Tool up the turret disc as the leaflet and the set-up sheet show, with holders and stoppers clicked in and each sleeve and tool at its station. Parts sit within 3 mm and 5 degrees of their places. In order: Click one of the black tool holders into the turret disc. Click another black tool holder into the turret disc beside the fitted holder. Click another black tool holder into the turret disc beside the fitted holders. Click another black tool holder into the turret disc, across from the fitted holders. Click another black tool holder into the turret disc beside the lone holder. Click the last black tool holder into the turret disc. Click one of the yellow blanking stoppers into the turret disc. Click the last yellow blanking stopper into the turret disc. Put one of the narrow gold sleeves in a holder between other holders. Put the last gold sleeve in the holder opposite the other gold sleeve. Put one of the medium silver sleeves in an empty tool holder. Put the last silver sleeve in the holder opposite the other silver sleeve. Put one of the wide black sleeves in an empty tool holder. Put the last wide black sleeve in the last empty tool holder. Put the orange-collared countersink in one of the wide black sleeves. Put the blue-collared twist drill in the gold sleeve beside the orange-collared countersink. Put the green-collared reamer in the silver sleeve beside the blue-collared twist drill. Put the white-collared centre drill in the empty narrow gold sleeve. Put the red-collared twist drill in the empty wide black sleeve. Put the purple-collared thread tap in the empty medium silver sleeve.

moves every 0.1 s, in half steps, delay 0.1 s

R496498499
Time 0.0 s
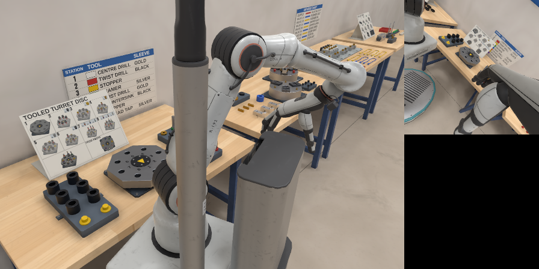C530 R578636484500600500411500545136t521485675i530648677m506649678r482650673l460647646e523543426

B498497500
B494489500
R500500502 B489479500
B484469500
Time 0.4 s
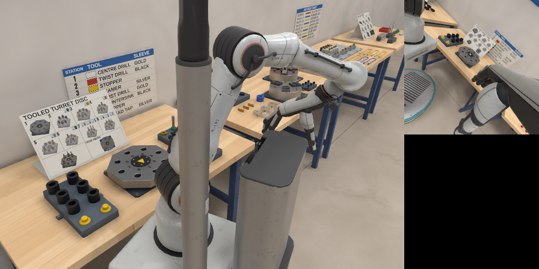C530 R582635486500600501411500545136t521485675i530648677m506649678r482650673l460647646e527542429

B479460501
B475453501
B473448500
B471444500
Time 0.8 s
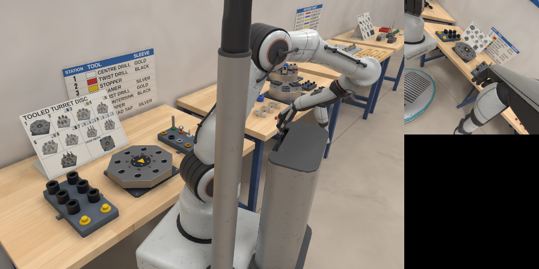C530 R600635500500600500411500545136t521485675i530648677m506649678r482650673l460647646e545543442

B470442501
B470443501
B472447501
B474451501
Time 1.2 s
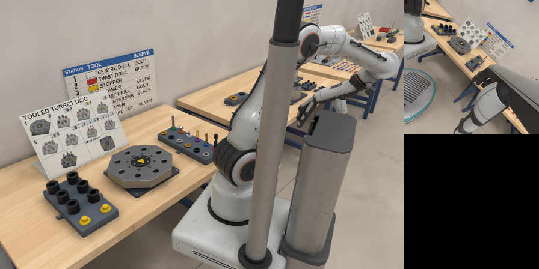C530 R623636517500600500411500545136t521485675i530648677m506649678r482650673l460647646e568543459

B477457500
B482465500
B487475500
B492486500
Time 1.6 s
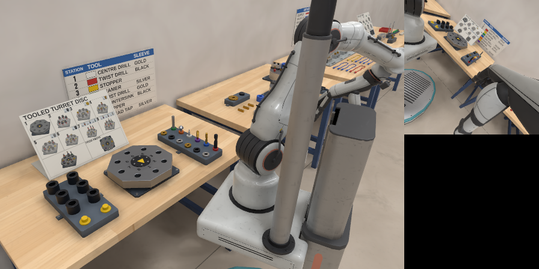C530 R637636527500600500411500545136t521484675i530648677m506649678r482650673l460647646e582542469

hold
hold
hold
hold
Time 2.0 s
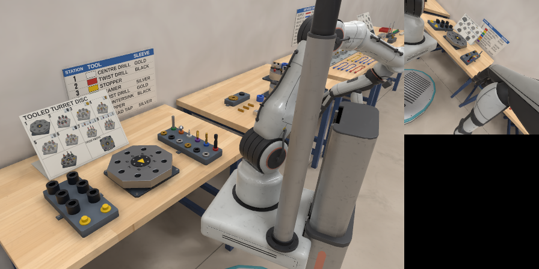C530 R638635528500600500411500545136t521484675i530648677m506649678r482650673l460647646e583542470

hold
R498498498
R496496499e498506498
Re496512499
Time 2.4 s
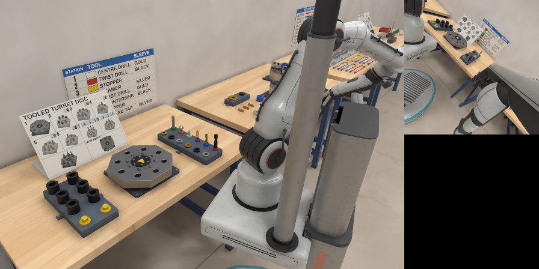C530 R638635528500600500411500545136t521484675i530648677m506649678r482650673l460647646e583543470

Re495516497
Re495520497
Re495526497
Re495530497
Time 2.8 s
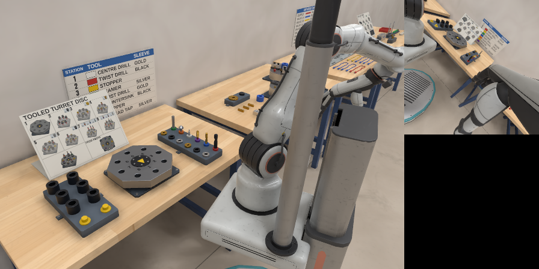C530 R638635528500600500411500545136t521484675i530648677m506649678r482650673l460647646e582547469

Re495534497
Re495536497
Re495538497
R498498500e498540498
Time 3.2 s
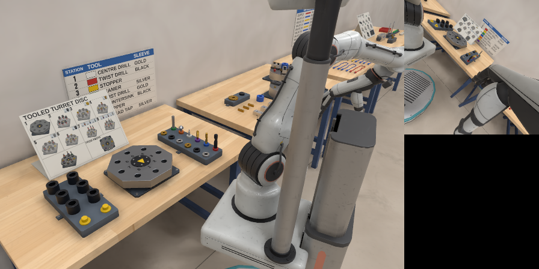C530 R638635528500600501411500545136t521484675i530648677m506649678r482650673l460647646e581555468

Re498540498
Re498540498
Re498540498
Re500540500
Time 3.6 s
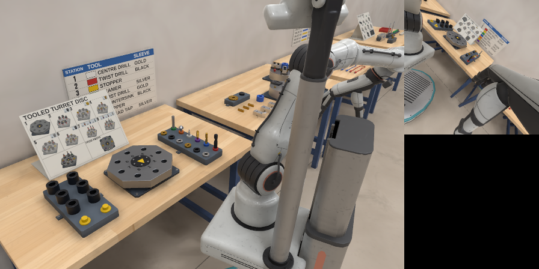C530 R638635528500600501411500545136t521484675i530648677m506649678r482650673l460647646e580564468

Re500538500
Re500532500
Re500528500
R498500498e502522502
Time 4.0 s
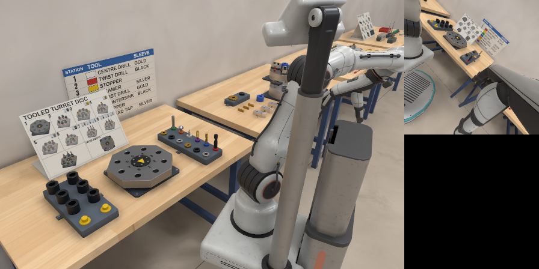C530 R638635528500600501411500545136t521484675i530648677m506649678r482650673l460647646e580571468

Re502518502
R498502500
hold
hold
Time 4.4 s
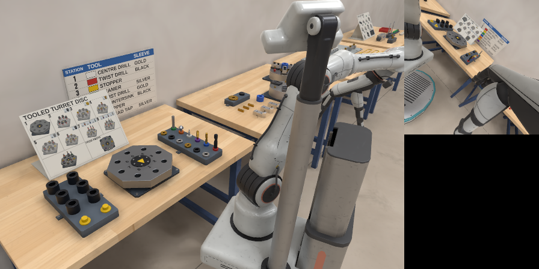C530 R638635528500600500411500545136t521484675i530648677m506649678r482650673l460647646e580573468

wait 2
Ri501500500r500493501l500499500
Ri502500500m501500500r500461498l502479508
Ri503500500m503500500r502417467l507436502
Rr503420431l510413467
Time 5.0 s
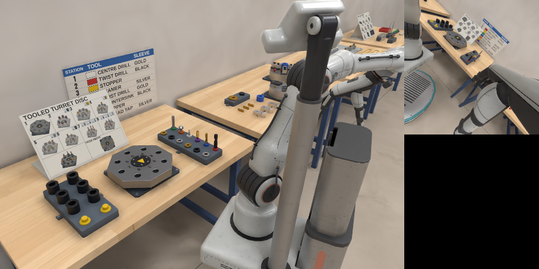C530 R638635528500600500411500545136t521485675i531648677m506649678r482621673l461632652e580573468

R496498499m502500500r502456428l507437435
Rl502477442
Rr501501488l500501471
Ri501500500r501500497l501501493
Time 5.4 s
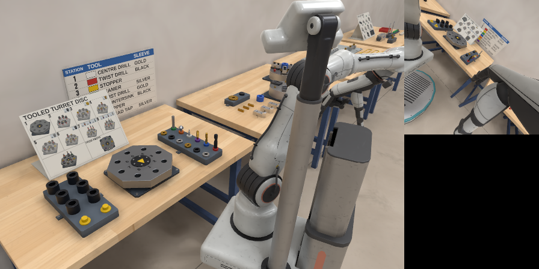C530 R638635528500600500411500545136t521484675i533648677m509649678r485557596l469554589e580573468

R496496501t500504501i501493501m500496500l501500497
R494488501t500510501i500487501m500490500
R482482502t500511501i500486500m500488500
R462480506t500513500i500489500m500488500r500501500
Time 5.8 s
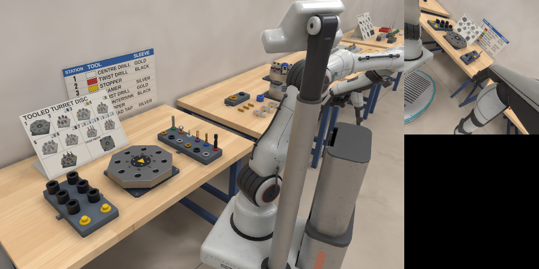C530 R638634528500600500411500545126t522492677i533637678m509642678r486556594l470555585e579573468

R439484513500498500500t500512500i500489500m500488500
R416494517t500512500i500487500m500488500
R399504517500498500500t500513500i500488500m500488500
R393508516500496500500t500512500i500488500m500488500
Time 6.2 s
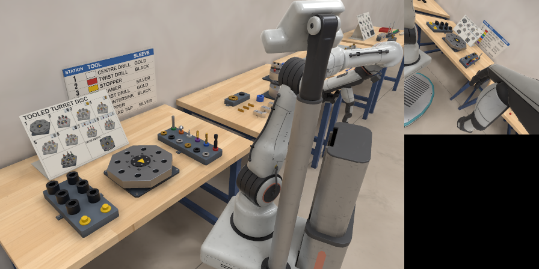C530 R623632531500600500410500544095t522507677i533621678m509626678r486557594l470555585e567569463

R391512516t500511500i500488500m500488500
R389514517500498502500t500510500i500488500m500488500
R391512514502498502500t500510500i500495500m500488500
R388512513502496502500t500509500i500496500m500495500
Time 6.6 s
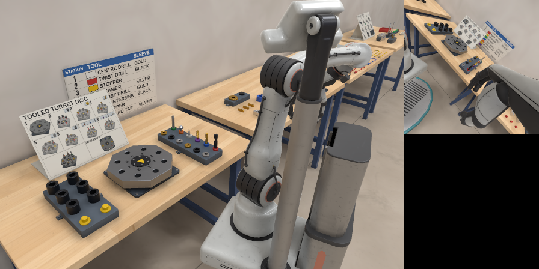C530 R600635535501600499409501542065t522521677i534606678m509610678r486557594l470555585e554567455

R388514511t500502500m500496500
R390514510503498504500t500503500
R389514509503498504500t500503500i500498500m500497500r500500499
R391512508503498504500t499500500i501500500m500499500
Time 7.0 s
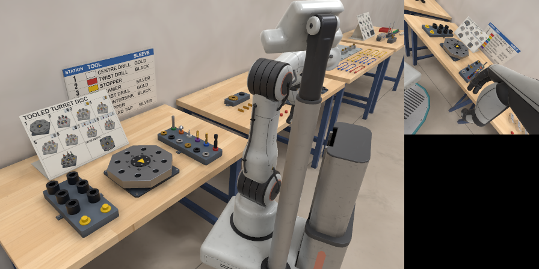C530 R575638537501600499408502540055t522527677i533604678m509605678r486557594l470555585e546567445

R391514506503496504500t500501500i500501500
R391514504i500501500
R392514502503498504500t500501500
R390514500503498504500
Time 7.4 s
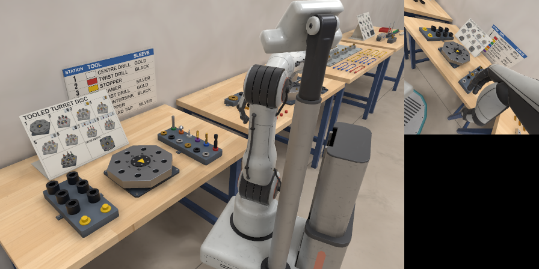C530 R552642538501600499407502538054t521529677i534604678m509604678r486557593l470555585e544568436

R390514500503496504500
R391514498
R391514496503498504500
R389514494503498504500
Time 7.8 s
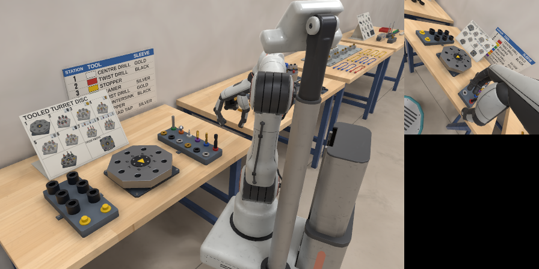C530 R528645538502600499407502536054t521529677i534604678m509604678r486557593l470555585e548569430

R392514494503496504500
R392516494
R390516490503498504500
R393514487503498505500
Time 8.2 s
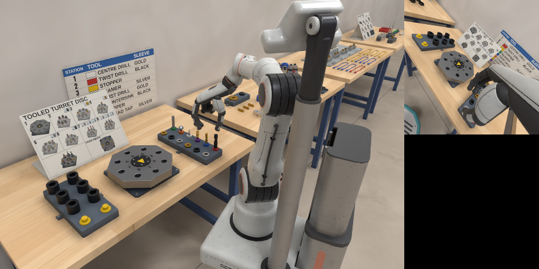C530 R503649536502600499406503534054t521529677i534604678m509604678r486557593l470555585e554569431

R393514487503496505500
R393514487
R393514485503498504500
R392514481503496505500
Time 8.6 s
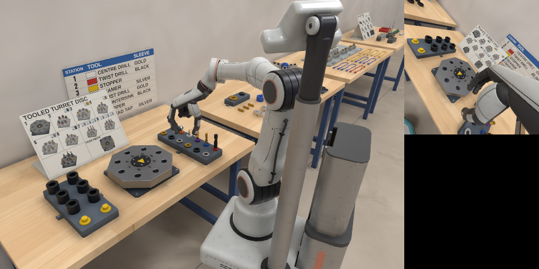C530 R480652533502600499405502532054t521529677i534604678m509604678r486557593l470555585e556568439

R394516481
R392516479501498504500
R391516478501496504500
R393514477
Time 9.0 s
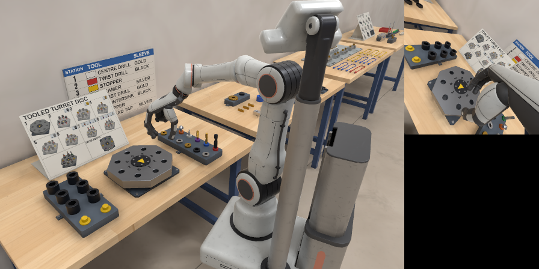C530 R456656529502600499405503530054t521529677i534604678m509604678r486557593l470555585e552567449

R393514475
R396514472501498504500
R396514470501496504500
R396514470501496504500
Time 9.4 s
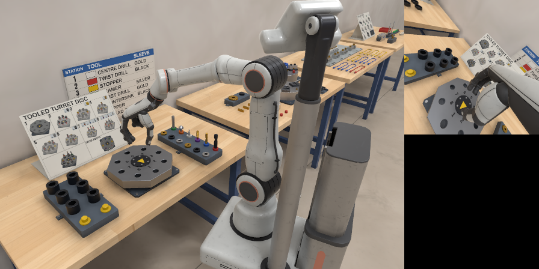C530 R433659523502600499404502528054t521529677i534604678m509604678r486557593l470555585e541567458

R395516468501496504500
R397516468
R397514466501498506500
R397514464501496506500
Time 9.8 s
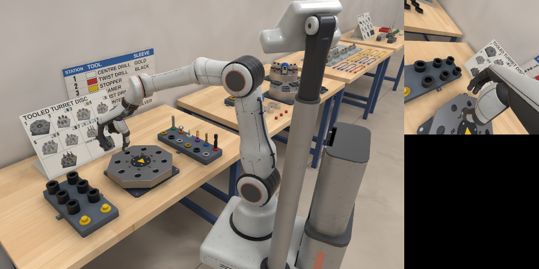C530 R410663515502600500403502526054t521529677i534604678m509604678r486557593l470555585e527570464

R399516464
R401516463500498502500
R400514459500498502500
R402514459501496504500
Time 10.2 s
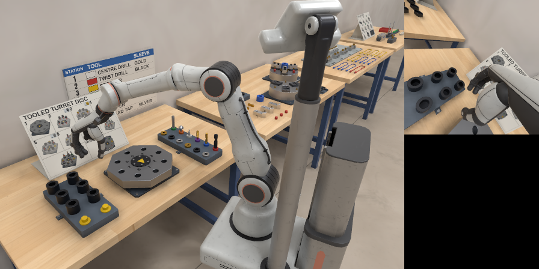C530 R387666507502600500403502523054t521529677i534604678m509604678r486557593l470555585e510577467

R404514459
R406516460501498504500
R412520461501498504500
R430524469501498504500
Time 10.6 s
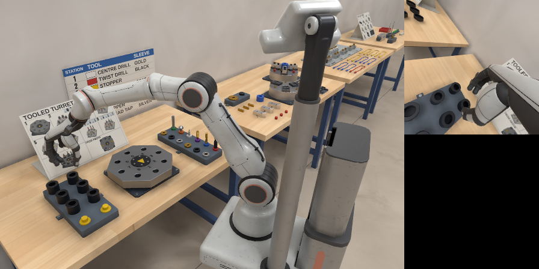C530 R366670497502600500402502521054t521529677i534604678m509604678r486557593l470555585e494588467

R453524479
R475520489
R491514498
hold
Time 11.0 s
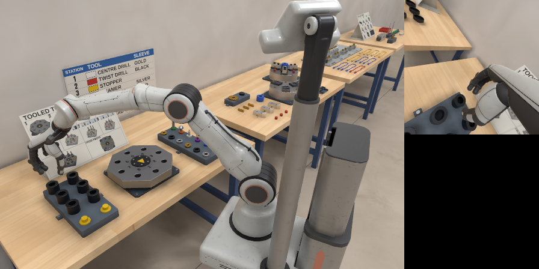C530 R357675493501600500402501521054t521529677i534604678m509604678r486557593l470555585e489593467

R500504502
hold
R502498502
hold
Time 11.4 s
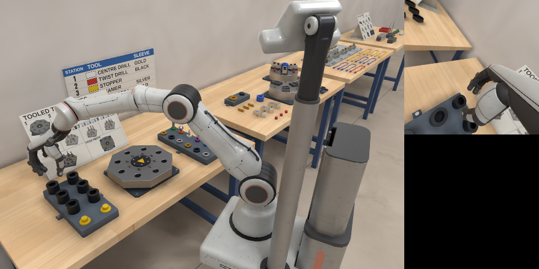C530 R357676493501600500402500521054t521529677i534604678m509604678r486557593l470555585e489593467

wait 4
R504496501
hold
hold
hold
R499512494
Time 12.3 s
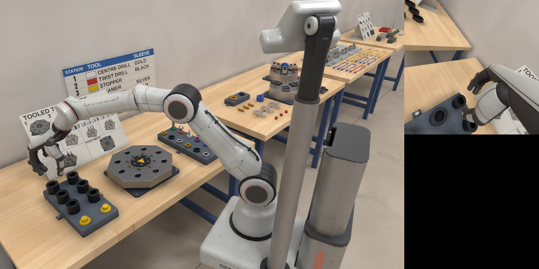C530 R357675493500600500402500521054t521529677i534604678m509604678r486557593l470555585e489592467

R496526489
R496538491
R497536496
R502536498
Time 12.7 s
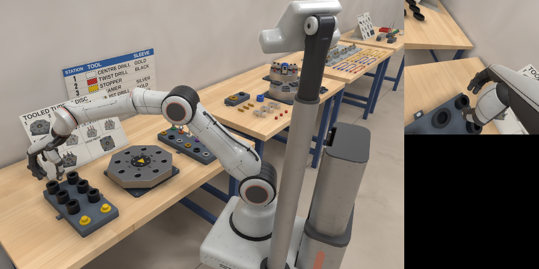C530 R356682491501600500402501521054t521529677i534604678m509604678r486557593l470555585e487595467

R504538499
R504536501
R502528502
R502522502
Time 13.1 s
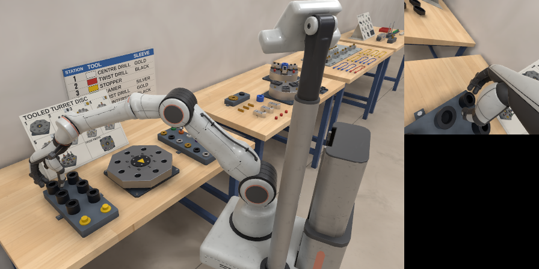C530 R356690491501600500402501521054t521529677i534604678m509604678r486557593l470555585e485596467

R502516502
hold
hold
R502496500
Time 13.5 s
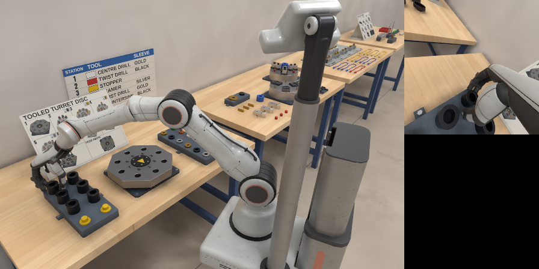C530 R356693491501600500402500521054t521529677i534604678m509604678r486557593l470555585e485597467

hold
Rt500503500i500497500m500497500
Rt500508500i500491500m500492500
Rt500512500i500488500m500488500
Rt500511500i500489500m500489500
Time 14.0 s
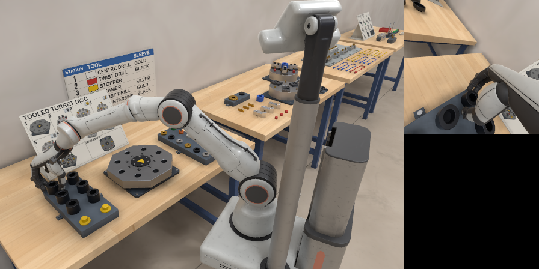C530 R356693491500600500402500521043t521534677i534598678m509599678r486557593l470555585e485597467

Rt501506498i499497499m500497498
Rt502523493i498491496m500491495r500500497l501501497
Rt504538486i497483494m499483492r500500496l501501496
Rt504541485i497480494m499481492r500500496
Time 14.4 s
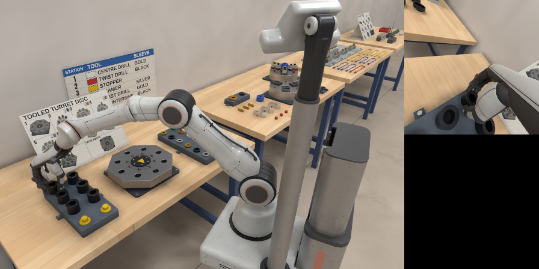C530 R356693491501600500402500521037t521537676i534596678m509596678r486557592l470556583e485597467

Rt504542485i497478494m499479492r500500496l501501496
R502488502t504541485r500500496
R502478502r499500496l501501497
R502464502m500479492r499501496l500501497
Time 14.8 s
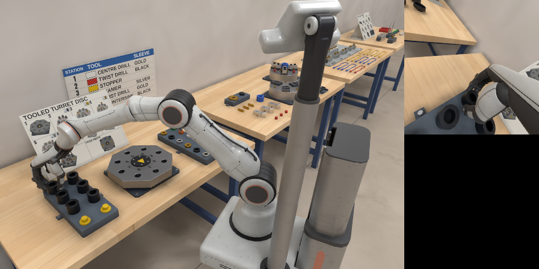C530 R356693491501600500402501521036t522538676i533596678m508596678r486557587l470557578e485596467

R502454502
R502442502r500501496l500501497
R507436507
R522434518r500501497l500501497
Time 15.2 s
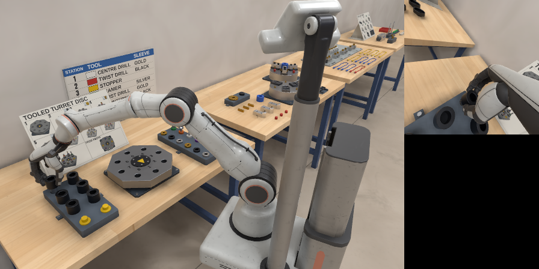C530 R356683491500600500402500521036t522538676i534596678m508596678r486558582l469558574e488594467

R539440531
R557450548i497478493r499502499l500501499
R572462561
R581474567r499502499
